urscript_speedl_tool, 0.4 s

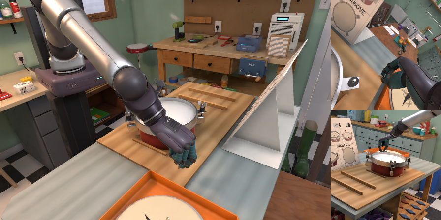R 20 398 421, 0 100 0, 91 0 -42, 0, tips 15 42 124, 24 55 125, 6 56 125, -10 40 59, -21 41 53. Base. Camera 469, -2 50 87, 100 5 0

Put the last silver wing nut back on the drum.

speedl(in_tool([0.058, -0.040, -0.137, 0.00, -0.01, -0.21]), a=5)
rq_move(255)
set_thumb([0.000, 0.000, 0.000])
set_index([0.000, 0.000, 0.000])
set_middle([0.000, 0.000, 0.000])
set_ring([0.000, 0.002, -0.004])
set_little([-0.002, 0.002, -0.003])
set_base([0.000, 0.000, 0.000])
